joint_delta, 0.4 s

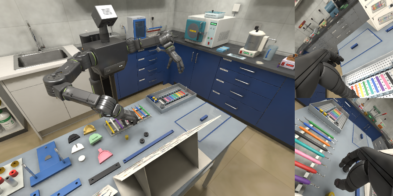R joints 93 55 -98 79 122 -58 -52, 577 -258 80, 0 1 -100, 40 92 1, 26, tips 12 19 104, 20 59 106, 5 58 105, -8 34 56, -18 33 50. L joints 109 51 -90 110 74 -81 61, 539 180 229, 0 0 -100, -100 0 0, 81, tips 13 10 103, 18 -89 104, 3 -90 105, -11 -90 102, -24 -88 86. Torso joints 680. Base. Camera 1005 -582 647, -55 59 -60, 73 68 0

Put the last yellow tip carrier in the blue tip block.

R468499518425515475431499t500500500i500501500m500500500l500500500
